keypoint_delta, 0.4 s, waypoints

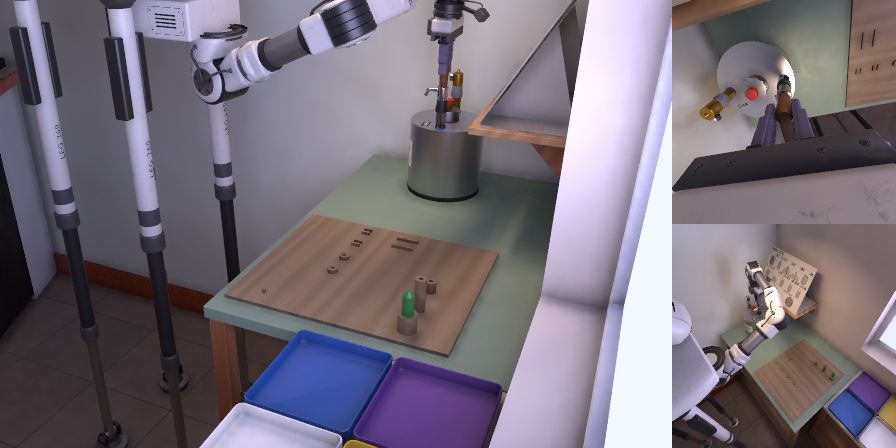R 260 402 1603, 0 100 0, -41 0 -91, 22. Base. Camera 741, 0 46 89, 100 0 0

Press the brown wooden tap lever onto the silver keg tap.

R500507499496499490505499512 B500500500
